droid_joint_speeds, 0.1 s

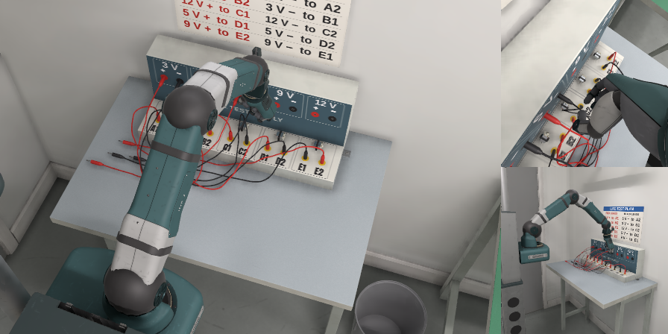R joints 2 46 83 41 93, 689 10 175, 19 59 -78, 4 -80 -60, 8, tips 17 30 105, 18 63 106, 6 43 73. Torso joints 706. Base. Camera -316 -374 1517, 52 20 -83, 36 -93 0

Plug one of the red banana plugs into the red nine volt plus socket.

[-0.21, -0.52, 0.72, -0.26, -0.16, 0.90, -0.001, -0.010, 0.011, 0.001, 0.023, 0.011, 0.000, 0.000, 0.000, 0.000, 0.000, 0.000, 0.00]
